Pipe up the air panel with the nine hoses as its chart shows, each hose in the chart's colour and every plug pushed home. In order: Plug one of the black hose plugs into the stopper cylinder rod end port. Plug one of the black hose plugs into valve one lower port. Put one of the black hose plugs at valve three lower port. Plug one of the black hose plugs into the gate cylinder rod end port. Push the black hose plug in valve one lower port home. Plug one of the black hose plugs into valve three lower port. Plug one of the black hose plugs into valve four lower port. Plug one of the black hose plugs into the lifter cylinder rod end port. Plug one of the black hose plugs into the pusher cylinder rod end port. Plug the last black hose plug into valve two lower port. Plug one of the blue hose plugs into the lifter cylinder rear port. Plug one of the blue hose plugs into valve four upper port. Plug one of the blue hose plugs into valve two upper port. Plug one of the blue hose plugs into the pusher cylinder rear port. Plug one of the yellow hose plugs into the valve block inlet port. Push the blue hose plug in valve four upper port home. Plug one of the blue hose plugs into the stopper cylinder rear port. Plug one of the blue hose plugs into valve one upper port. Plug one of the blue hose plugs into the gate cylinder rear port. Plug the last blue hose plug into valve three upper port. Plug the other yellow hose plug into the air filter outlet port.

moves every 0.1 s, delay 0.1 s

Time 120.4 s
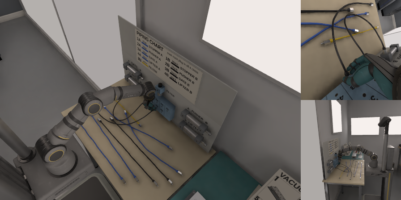C549 R504746451555583491434550556018t513524605i518554605m503554605e434675401

Ri500495500m500494500
Rt500501500i500495500m500494500
Rt500502499i500498499m500499499
Rt502515494i499491496m501496497
Rt503529487i499484492m501492495
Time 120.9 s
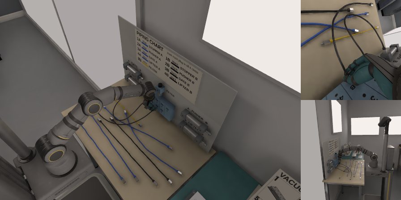C549 R504746451555583491434550556010t512526605i518549606m503549606e434675401

Rt505535481i499479489m501489494
Rt504533482i499479489
Rt504532483
Rt503528486i499481491m500491496
Rt503529485i499480490
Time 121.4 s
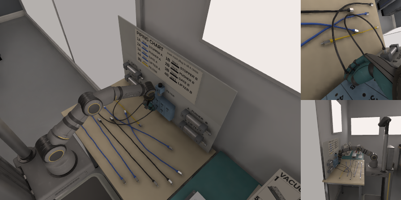C549 R504746451555583491434550556005t514531604i518548605m504548604e434675401

Rt503530484i499479490m500490496
Rt504531483i499478489
Rt504532482m501489495
hold
R502501500i499477489
R503501501
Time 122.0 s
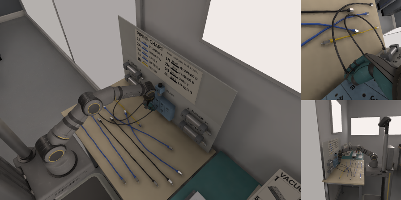C549 R504746451555583491434550556004t514531603i517549605m503547604e434675401

hold
R504501501
hold
R504501501
R505500501
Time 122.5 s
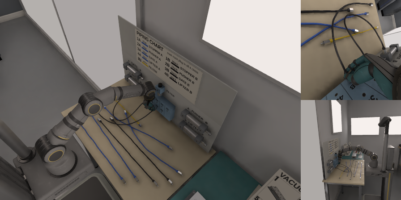C549 R504746451555583491434550556004t514531603i519549606m503547604e434676402

R505501502
R506501502
R506501503i497476487m501488494
R506501503
R506500504
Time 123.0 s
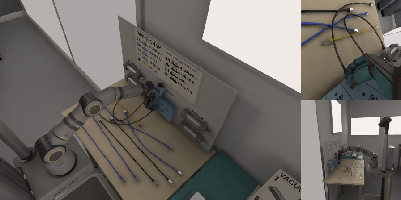C549 R504746451554583491433550556004t516532603i519549606m502547604e435677402

hold
R507499503
R508499503
R509500503
hold
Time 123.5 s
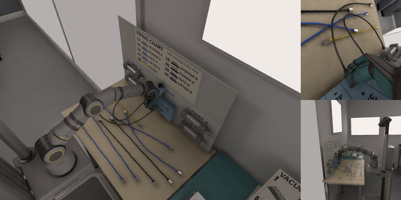C549 R505746452554584490433550555003t517533603i519550606m502547605e435678402

R509501503
R508501503
hold
R507501503
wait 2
R506500503
hold
R504500502
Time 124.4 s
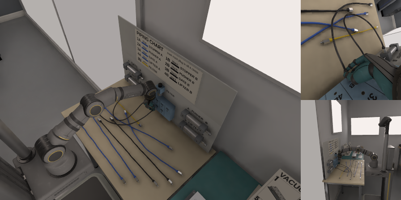C549 R505746452554584490433550555003t518533603i520551606m502547605e436678402

R503499502
R502499501
R501498501
R500498501
R500498501t500529484i497475487m503488494
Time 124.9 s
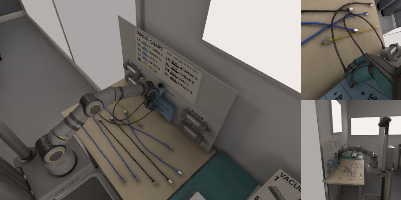C549 R505746452554583491433550556003t517533603i519551606m501547605e435677402

Rt499521490i497481491m502492496
Rt497505498i499494497m501500499
R501499501t496492501i500503499m500507500
Rt496491501i501505500m500508500
Rt495490501i501505500m501507500
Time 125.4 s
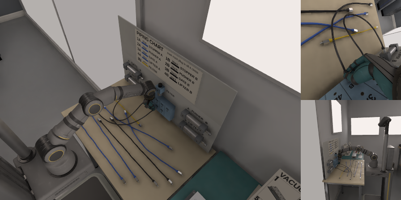C549 R504745452555583491434550556006t516531603i517551605m503549605e435676402

Rm501503500
Rt499498500i501501500
Rt501501500
R501501499i500499500
R501502499
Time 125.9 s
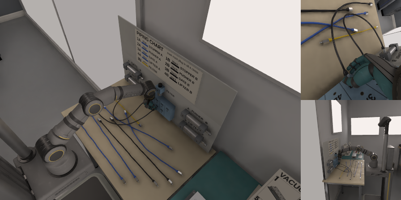C549 R505745452555583491434550556020t512523604i518555605m504555605e434676402

hold
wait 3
R500500499
R500500498
R500500497
R500500497
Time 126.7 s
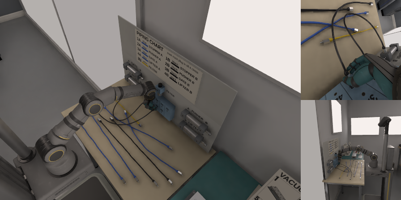C549 R505746452555583491434550556019t513524604i518555605m504555605e435676402

hold
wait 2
Rt500502500i500498500m500498500
Rt500504500i500496500m500496500
Rt500504500i500496500m500496500
Rt500504500i500495500m500496500
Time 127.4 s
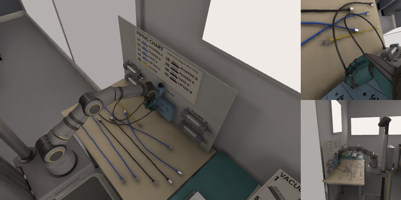C549 R505746451555583491434550556014t513526604i518552605m504553605e434676401

Rt500504500i499500500m500496500
Rt500499500m500495500
Rt500507498i499495498m500499499
Rt501514495i500489497m500497498
Rt501515495i500490497
Rm500496498
